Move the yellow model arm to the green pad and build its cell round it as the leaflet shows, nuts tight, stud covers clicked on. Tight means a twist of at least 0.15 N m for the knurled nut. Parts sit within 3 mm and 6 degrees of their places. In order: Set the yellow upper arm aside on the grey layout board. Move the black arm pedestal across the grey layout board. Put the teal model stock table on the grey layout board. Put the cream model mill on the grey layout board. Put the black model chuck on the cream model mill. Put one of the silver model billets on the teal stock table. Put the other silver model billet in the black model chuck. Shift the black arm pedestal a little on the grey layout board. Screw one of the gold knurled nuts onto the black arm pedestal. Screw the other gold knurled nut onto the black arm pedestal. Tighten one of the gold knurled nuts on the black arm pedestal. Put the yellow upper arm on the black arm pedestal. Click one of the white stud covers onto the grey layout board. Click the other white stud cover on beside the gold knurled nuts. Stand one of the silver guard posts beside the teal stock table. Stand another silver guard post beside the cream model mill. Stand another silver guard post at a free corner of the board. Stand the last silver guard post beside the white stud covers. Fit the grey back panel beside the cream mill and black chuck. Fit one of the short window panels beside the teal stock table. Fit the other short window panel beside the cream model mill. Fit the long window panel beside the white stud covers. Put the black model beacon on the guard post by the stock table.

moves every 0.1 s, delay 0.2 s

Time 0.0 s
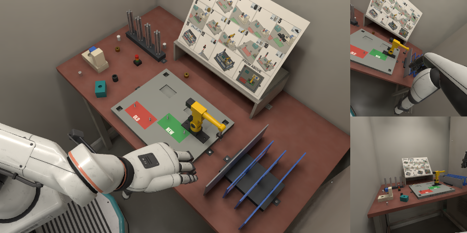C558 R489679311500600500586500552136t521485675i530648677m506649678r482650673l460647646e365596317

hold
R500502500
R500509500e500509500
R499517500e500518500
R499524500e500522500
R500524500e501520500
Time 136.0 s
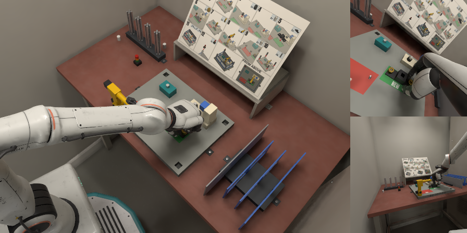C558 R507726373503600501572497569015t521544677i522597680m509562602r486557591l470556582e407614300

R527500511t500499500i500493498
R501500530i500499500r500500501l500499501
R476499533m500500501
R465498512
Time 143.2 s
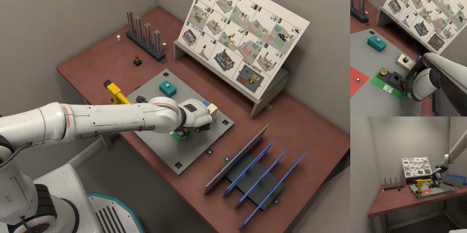C558 R509726377501600500572499570014t518540677i522589678m509562605r486557594l470555585e410614303

R524500467t501501500
R534501484t499500500i499490498
R527500511
R501499531i500498500
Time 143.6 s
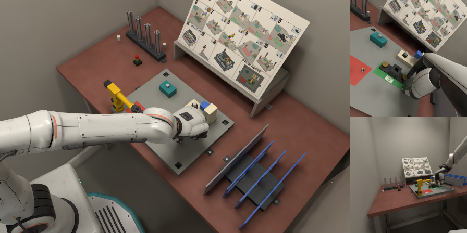C558 R516726369501600502572498570011t522543677i522590678m509562605r486557594l470555585e411614302

R474499532
R465498511i500501500
R470499489t514505500
R498499471t506505499
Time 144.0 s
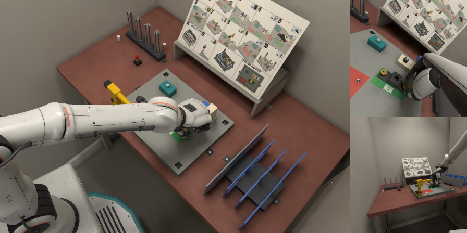C558 R509726377501600500572499570014t517540677i522589678m509562605r486557594l470555585e410614303

R523499467t501501500
R534501484t499500500i500490498
R527500510
R504500524i500498500
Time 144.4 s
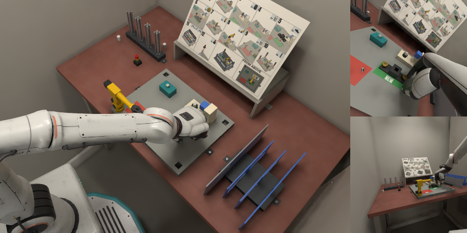C558 R516726369501600502572498570011t522543677i522590678m509562605r486557594l470555585e411614302

R482499523499499499500
R479499510500493499500
R485500497501487500500
R494501494501484500500t505503500i499501500
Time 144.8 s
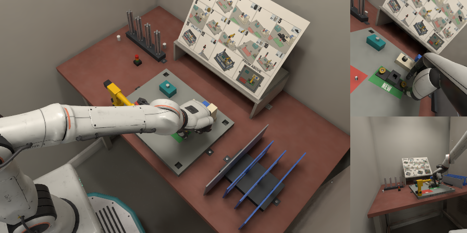C558 R513726376501600500569499573013t518541677i522589678m509562605r486557594l470555585e413614303

R498499497501483500500t502502500
R500499500501484500500t500501500
R500499500500486500500
R500499499500492501500
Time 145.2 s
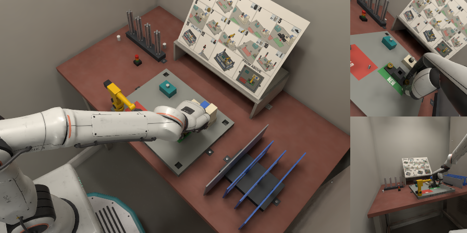C558 R511727375502600501547498588010t522544677i522589678m509562605r486557594l470555585e415615304

hold
hold
hold
hold
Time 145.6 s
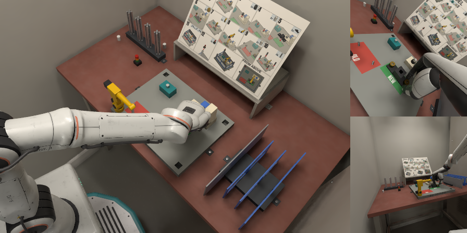C558 R511727374501600501543499590010t522544677i522589678m509562605r486557594l470555585e417615304

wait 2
Rt500505500i501495500
R500499500
Rt500505500i501495500
Rt500505499i500496499r499500499l500500499
Rt501516495i502486495m500500497r499500496l500501497
Rt502526491i504477491m500499495l501500496
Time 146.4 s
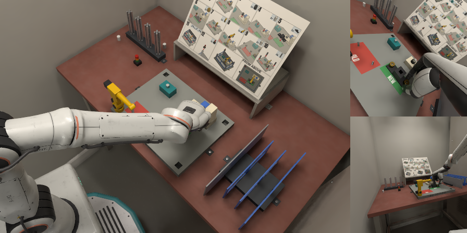C558 R511727375501600501543499590006t522546677i522586679m509562605r486557594l470555585e417615304

Rt503529489i505474489r500500496l501501496
Ri504476490m500500495r500500496l501501496
Rm500500495r500501496l501501496
Rr500501496
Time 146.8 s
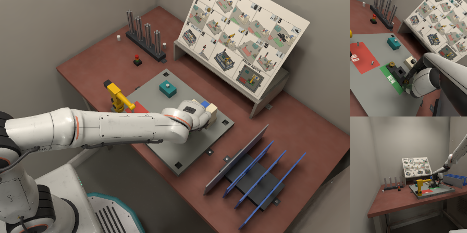C558 R511726374501600501543499590001t522550676i523583677m509561600r486557589l470556580e417615304

Rm500500496r500501496l500501497
Rt502527490m500500496r500501496l500500497
Rm500500496r500501496l500501497
Rm500500496r500501496l500501497
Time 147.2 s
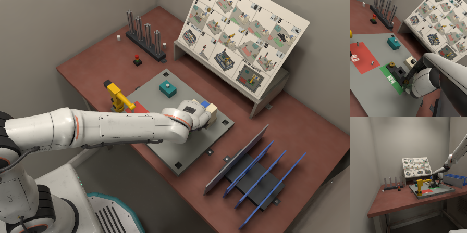C558 R511726375501600501543498590003t522548676i522584677m509562594r486558583l470557575e417615304

R499500500500501500500
R499499500500505500500m500501497r499502498l500501498
R499499500500510500500
R499500500500514500500m500502499r499502499
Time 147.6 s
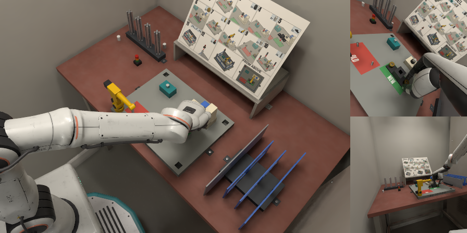C558 R511726375501600501548499588004t521548676i522584677m509562590r486559580l469559573e416615304

R499500499500515499500
R500500499500516499500
R500500499500516499500
R500500499499516499500t507528490
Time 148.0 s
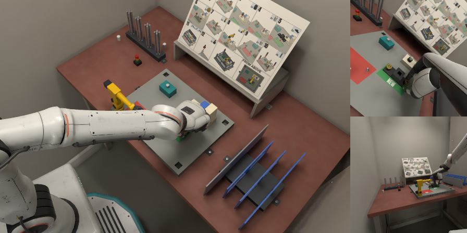C558 R511726375501600501567498575004t518548676i522584677m510564589r485560580l469559572e412614303

R501499499499513499500
hold
R501499499500502500500t510528490
hold
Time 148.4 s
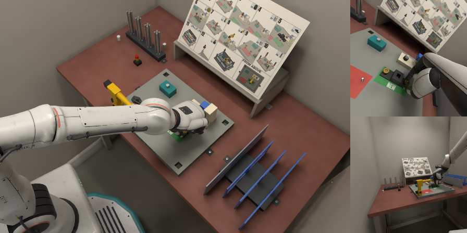C558 R511726375502600501576498564004t517548676i522584677m510564589r485560580l469559572e410614302

hold
R501500498500506500500
R501500497500512500500
R501500498499514500500t510529490i504475491
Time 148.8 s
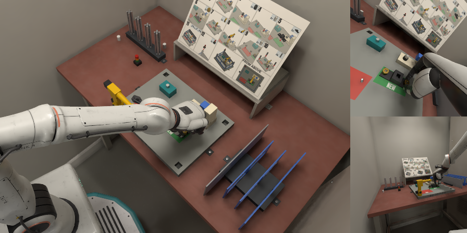C558 R511726375501600501580498559004t518548676i523584677m510564589r485560580l469559572e409614302

R501500498499515500500
R501500498500514500500
R501500498500508499500t512529490
hold
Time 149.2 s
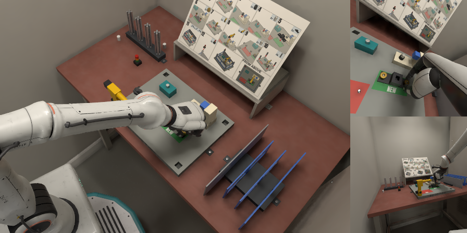C558 R511726375501600501590498544005t517548676i523583677m510564589r485560580l469559572e408614302

R501500498499501500500
hold
hold
hold
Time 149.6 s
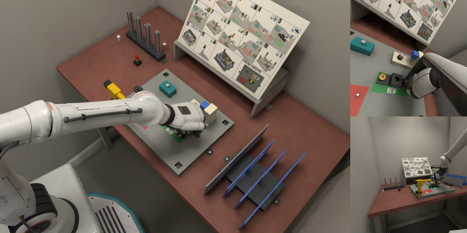C558 R511726374502600500590498543005t519547676i522583677m510564589r485560580l469559572e408614302

R499501499500508501500
R499501500500515501500
R499501501500518500500
R499501501500517500500
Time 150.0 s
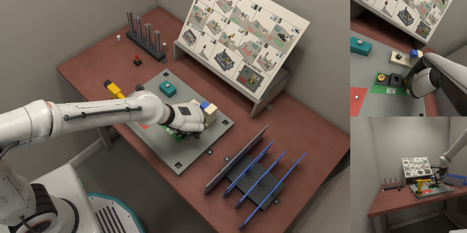C558 R511726374501600500596499529001t520550676i523581677m510564589r485561579l469559572e409614303

R499501502500510500500t504525491i504477491
Rt504525491
R499501505500500500500
Rt506524491i504478491
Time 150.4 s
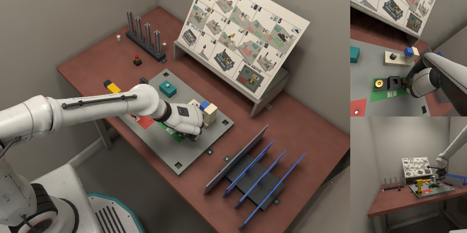C558 R512727373502600500599499517000t518553675i523579677m510564589r485561579l469559572e409614304

hold
hold
R495499505t507505499
R494499505t507496503i502489496m500500503r500499502l501499502
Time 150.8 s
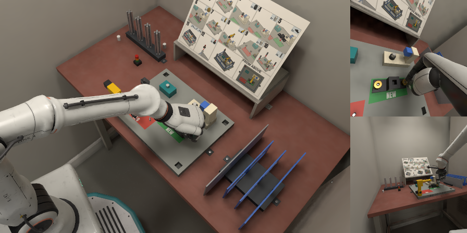C558 R513727373502600499599498517000t516573667i524575676m509564589r485561579l469559572e409614304

Rt506481507i500503500m500499505r500499506l501498505
Rt505471509i498512502m499498513r501495510l501497510
Rt505468509i498514502m499499508r501497511l500498507
R494502504t507464510i498511502
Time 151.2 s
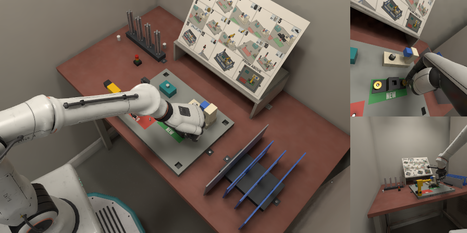C558 R513726373502600500599498517000t514571668i523580677m509563596r485559585l470557577e409614304

Rt510463509i499504500m500500503r500501504l500500503
R494507502500499501500t513465508i500501500m500500503
R495509500500492501500t515473505m500500503r500500501
R499502500500484501500t502502500m500500503l501500502
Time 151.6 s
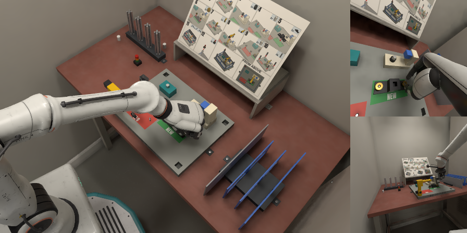C558 R511727375502600499598499520024t523531678i522589678m509562603r486557593l470556583e409614304

R499499499501481501500t497514498m500499502
R500499499501483500500t495516498l500500501
R500498499501485500500
R500499499501486500500
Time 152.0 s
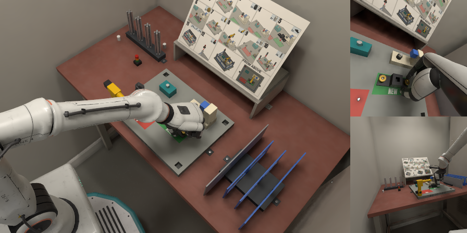C558 R511727374501600499591499542015t523540677i522590678m509562605r486557594l470556585e409614303

R500499499501486500500t499502500
R499499499501486501500
R500499500501485501500
R500499500501485500500
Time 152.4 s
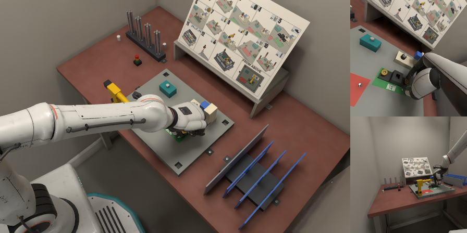C558 R511727374501600500578499562011t521543677i522589678m509562605r486557594l470556585e409614302

R500498500501484500500
R500498499501485501500
R499499500501482501500
R499499500501478501500
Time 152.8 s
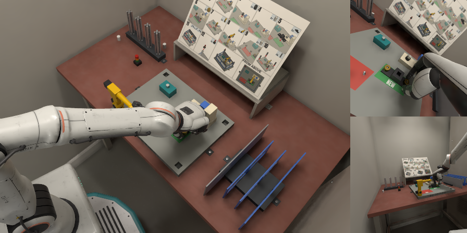C558 R511727374501600500561499579011t521544677i522589678m509562605r486557594l469556585e412614303

R500498500501481500500
R501499500502490500500
hold
hold
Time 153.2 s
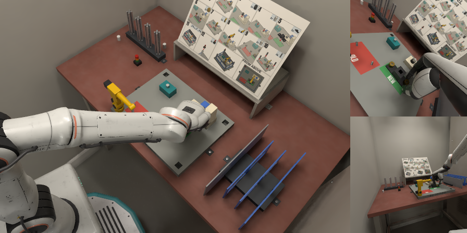C558 R511727374502600501542498591011t521544677i522590678m509562605r486557594l469556585e417615304

R499499500500501501500
hold
hold
hold
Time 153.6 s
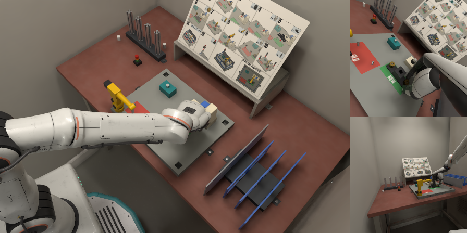C558 R511727375501600501543498590011t521544677i523590678m509562605r486557594l469556585e417615304

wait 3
R499499499t500506500i500495500
R499498499499499500500
Rt500506500i500495500
Rt500505498i500496499
Rt501516495i502486495m500500497r500501497l501500497
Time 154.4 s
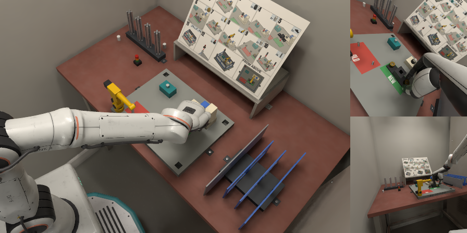C558 R511727374501600500542499591006t521546678i522587679m509562605r486557594l469556585e417615304

Rt502526491i504476491m500499495r500500496l501501496
Rt503529490i505474490r500500496
Ri504476490m500500495r500500496l501501496
Rm500500495r500500496
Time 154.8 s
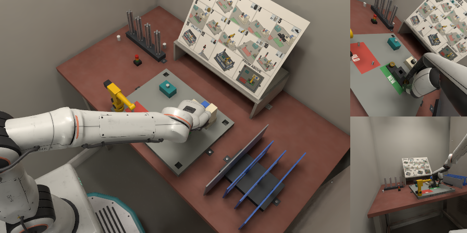C558 R511726375501600501542499591001t521550676i523583677m509561602r486557590l470556582e417615304

R499500499500501500500r500500496l500501497
R499500499500504499500t504527490m500500496r499501496l500501497
R499500499500508499500m500500496r499501496l500501497
R500500499500512500500
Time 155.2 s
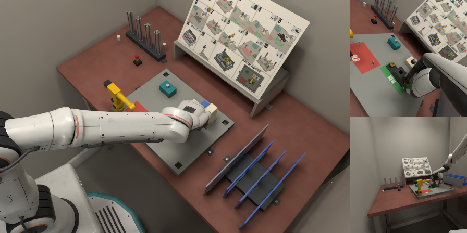C558 R511726375501600501544499590002t520549676i522583677m509561597r486557586l470557578e416615304

R500500499500515500500t506528490m500500496r500501496l500501497
R500500499500516500500
R500500499500517499500t508528490m500501497r500502498l500501497
R500500499499516499500t509525491i504477492m500502498r500502499
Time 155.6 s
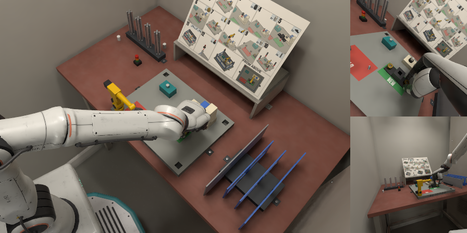C558 R511726375501600501562499578003t517549676i522584677m509562591r486558581l469559574e412614303

R499500500500515499500t509527491i504476491r499502499
R499500500500509499500t510528490i505474490r499502499
Ri504475490
hold
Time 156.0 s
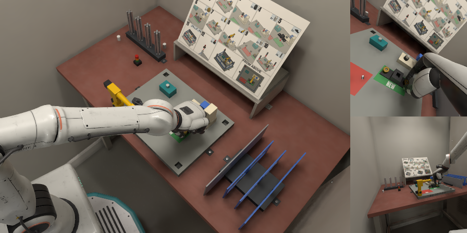C558 R511726374502600501576498565004t516549676i522584677m509564589r486560580l469559572e409614302

hold
R500500500500506501500t512529490
R500501500500513501500
R500501500499515500500
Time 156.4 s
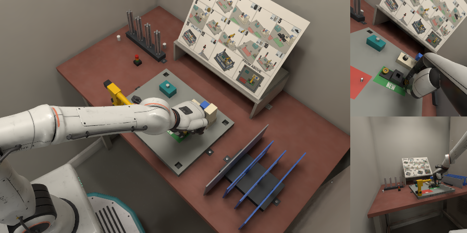C558 R511726374502600500577498564004t517549676i522584677m509564589r485561579l469560572e409614302

R499501500499515500500
R500500500500513499500
R500500499500507499500t514529490i504476491
hold
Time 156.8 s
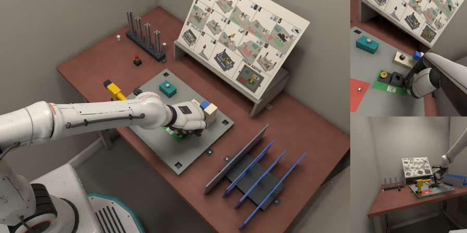C558 R511726375501600500590499544004t515548676i522583677m509564589r485561579l469560572e408614302

Rt516529489
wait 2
Rt510518495i502485495
R500499499t501503499i500497499
Rt500499500i500501500
R500499499t500499500i500502500
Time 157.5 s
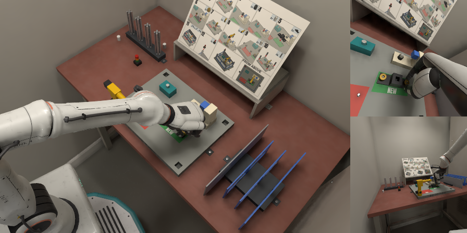C558 R511726375502600500590499543005t514547676i522584677m510564589r485561579l469560572e408614302

Rt501498500i500502500
Rt501498500i500502500
R500498500t503493500i499507500m500498504r500498503l501498503
R500495500t505494500m500496506r500499505l500498505
R499484499500499500500t505496500i499504500m499499510r501495507l501497508
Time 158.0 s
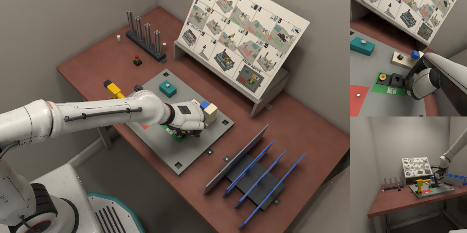C558 R511726375502600500591499542013t516542676i522590677m510562591r486560581l469558574e408614302

R498474501500497500500m499500506r500498508l501498507
R492470508500489500500t502500500m500500505r500500505l501500504
R484471516500481501500m500500503r500501505l500500502
R479479522500477501500m500500503r500500503l500500503
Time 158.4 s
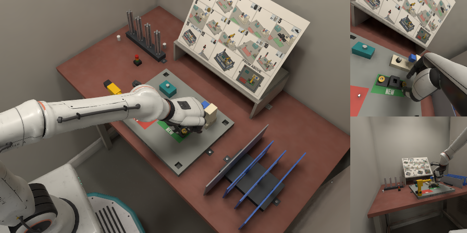C558 R509716377502600500585499552016t520540676i522593678m509560599r486558589l469556581e405613300

R475492526501474501500m500500503r500500503l500500502
R473508527501473501500m500500503r500500502l501500502
R479522521501475501500m500501503l501499501
R486532514501478501500l501499501
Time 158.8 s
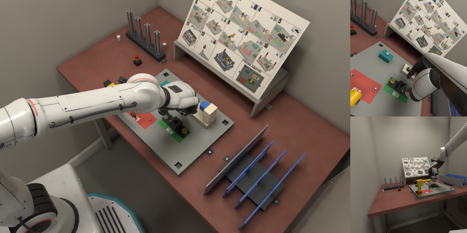C558 R499713387502600499563499577016t521540676i522593678m509560602r486558593l469556584e404613299

R493531506502486502500m499501502
R497525501502493502500
R499514498501497501500
Rm500501501
